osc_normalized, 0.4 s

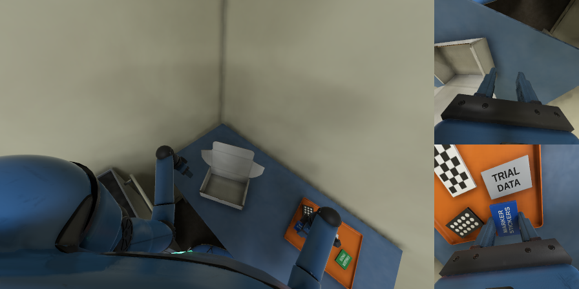R 383 -336 46, 0 0 -100, -89 46 0, 48. L 458 312 131, 17 -26 -95, 36 91 -19, 44. Base. Camera 104 23 893, 61 19 -77, 30 -95 0

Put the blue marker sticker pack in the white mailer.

[0.000, 0.005, 0.116, 0.000, 0.000, 0.000, 0.19, 0.000, 0.000, 0.000, 0.000, 0.000, 0.000, 0.07, 0.000, 0.000, 0.000]
